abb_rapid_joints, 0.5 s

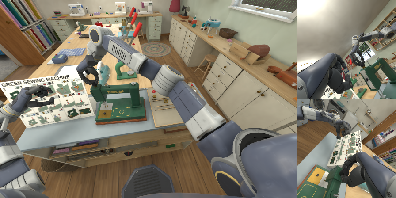R joints -17 92 -59 32 86 -75 -34, 569 195 283, 1 2 -100, 17 99 2, 19, tips 16 28 124, 24 61 125, 6 64 125, -10 43 56, -22 42 51. L joints 62 48 -29 59 125 -93 -76, 515 364 273, 46 -79 -41, -23 34 -91, 12, tips 17 -28 106, 17 -66 108, 6 -43 74, -10 -40 66, -21 -39 59. Torso joints 647. Base. Head -11 50. Camera 110 -13 624, 63 -13 -77, -20 -98 0
T_ROB_R: MoveAbsJ [-16.7,92.3,-59.5,32.3,85.7,-75.5,-34.4], vmax, fine, tool0;
T_ROB_R: g_MoveTo 19.0;
T_ROB_R: Set_thumb [15.6,28.3,124.3];
T_ROB_R: Set_index [24.4,60.6,125.3];
T_ROB_R: Set_middle [6.4,64.0,125.0];
T_ROB_R: Set_ring [-10.1,43.4,55.8];
T_ROB_R: Set_little [-21.6,41.5,51.4];
T_ROB_L: MoveAbsJ [62.3,48.1,-28.8,58.8,125.5,-93.3,-75.6], vmax, fine, tool0;
T_ROB_L: g_MoveTo 11.8;
T_ROB_L: Set_thumb [17.4,-27.8,106.1];
T_ROB_L: Set_index [17.5,-65.8,107.8];
T_ROB_L: Set_middle [6.4,-43.4,73.8];
T_ROB_L: Set_ring [-9.8,-40.4,66.2];
T_ROB_L: Set_little [-21.4,-39.3,59.2];
Set_torso [647.2];
Set_base [0.0,0.0,0.0];
Set_head [-11.4,49.8];

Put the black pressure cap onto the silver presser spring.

T_ROB_R: MoveAbsJ [-16.7,92.1,-59.5,32.1,85.6,-75.3,-34.6], vmax, fine, tool0;
T_ROB_R: g_MoveTo 4.1;
T_ROB_R: Set_thumb [16.6,45.3,119.3];
T_ROB_R: Set_index [22.4,52.1,122.5];
T_ROB_R: Set_middle [6.0,56.8,121.8];
T_ROB_R: Set_ring [-10.4,42.8,55.9];
T_ROB_R: Set_little [-20.9,40.6,52.2];
T_ROB_L: MoveAbsJ [62.4,48.0,-28.8,58.9,125.5,-93.3,-75.6], vmax, fine, tool0;
T_ROB_L: Set_thumb [17.0,-27.7,106.0];
T_ROB_L: Set_middle [6.3,-43.9,73.1];
T_ROB_L: Set_ring [-9.8,-40.4,66.3];
T_ROB_L: Set_little [-21.2,-39.3,58.6];
Set_base [0.1,0.1,0.0];
